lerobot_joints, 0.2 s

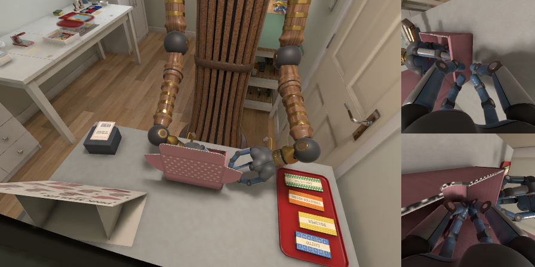R joints -22 17 21 55 49 -74 -59, 618 62 23, 2 79 -61, 70 43 57, 0, tips 0 -8 180, 9 1 180, -1 9 180, -10 0 178. L joints 20 13 -12 69 47 -89 -58, 615 148 60, 2 -70 -71, -70 50 -51, 23, tips 0 21 179, 23 0 179, 0 -22 179, -22 0 179. Torso joints 616. Base. Camera 1044 72 751, -65 -11 -75, -21 98 3
{"right_j1.pos": -21.9, "right_j2.pos": 16.6, "right_j3.pos": 20.6, "right_j4.pos": 54.5, "right_j5.pos": 48.9, "right_j6.pos": -73.8, "right_j7.pos": -59.3, "right_grip.pos": 0, "right_thumb_x.pos": 0.0, "right_thumb_y.pos": -8.0, "right_thumb_z.pos": 179.6, "right_index_x.pos": 8.6, "right_index_y.pos": 1.2, "right_index_z.pos": 179.6, "right_middle_x.pos": -1.2, "right_middle_y.pos": 9.2, "right_middle_z.pos": 180.2, "right_ring_x.pos": -9.8, "right_ring_y.pos": 0.0, "right_ring_z.pos": 178.5, "left_j1.pos": 20.2, "left_j2.pos": 12.7, "left_j3.pos": -11.8, "left_j4.pos": 68.6, "left_j5.pos": 46.9, "left_j6.pos": -89.0, "left_j7.pos": -58.1, "left_grip.pos": 12, "left_thumb_x.pos": 0.0, "left_thumb_y.pos": 20.7, "left_thumb_z.pos": 179.0, "left_index_x.pos": 23.0, "left_index_y.pos": 0.1, "left_index_z.pos": 178.9, "left_middle_x.pos": -0.5, "left_middle_y.pos": -21.9, "left_middle_z.pos": 179.3, "left_ring_x.pos": -21.5, "left_ring_y.pos": -0.2, "left_ring_z.pos": 179.4, "t1.pos": 616.2, "forward.pos": 0.0, "left.pos": 0.0, "turn_left.pos": 0.0}

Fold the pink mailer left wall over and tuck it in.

{"right_j1.pos": -21.9, "right_j2.pos": 17.0, "right_j3.pos": 20.6, "right_j4.pos": 52.8, "right_j5.pos": 48.7, "right_j6.pos": -73.0, "right_j7.pos": -60.0, "right_grip.pos": 0, "right_thumb_x.pos": 0.0, "right_thumb_y.pos": 24.1, "right_thumb_z.pos": 155.7, "right_index_x.pos": -34.5, "right_index_y.pos": -0.1, "right_index_z.pos": 143.7, "right_middle_x.pos": 0.0, "right_middle_y.pos": -34.9, "right_middle_z.pos": 143.5, "right_ring_x.pos": 30.4, "right_ring_y.pos": -0.3, "right_ring_z.pos": 144.5, "left_j1.pos": 19.1, "left_j2.pos": 12.5, "left_j3.pos": -12.1, "left_j4.pos": 67.9, "left_j5.pos": 47.4, "left_j6.pos": -87.1, "left_j7.pos": -57.6, "left_grip.pos": 7, "left_thumb_x.pos": 0.0, "left_thumb_y.pos": 15.7, "left_thumb_z.pos": 179.0, "left_index_x.pos": 18.0, "left_index_y.pos": 0.1, "left_index_z.pos": 178.9, "left_middle_x.pos": -0.4, "left_middle_y.pos": -16.0, "left_middle_z.pos": 179.3, "left_ring_x.pos": -15.6, "left_ring_y.pos": -0.2, "left_ring_z.pos": 179.4, "t1.pos": 615.4, "forward.pos": 0.0, "left.pos": 0.0, "turn_left.pos": 0.0}
